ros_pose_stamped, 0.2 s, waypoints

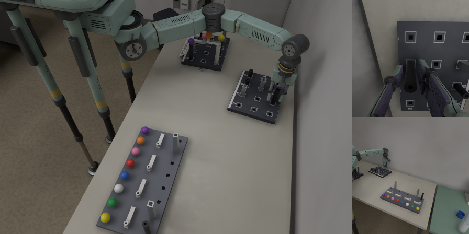R 838 30 66, 0 0 -100, -99 12 0, 32. Base. Camera 667 -814 876, -19 60 -78, 96 28 -1
pose: {position: {x: 0.8380, y: 0.0299, z: 0.0662}, orientation: {x: -0.664, y: 0.748, z: -0.002, w: 0.000}}
gripper: {position: 0.0320}
base: {forward: 0.0000, left: 0.0000, turn_left: 0.000}

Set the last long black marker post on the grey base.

pose: {position: {x: 0.8383, y: 0.0289, z: 0.0862}, orientation: {x: -0.664, y: 0.748, z: -0.002, w: 0.000}}
base: {forward: 0.0000, left: -0.0001, turn_left: 0.000}
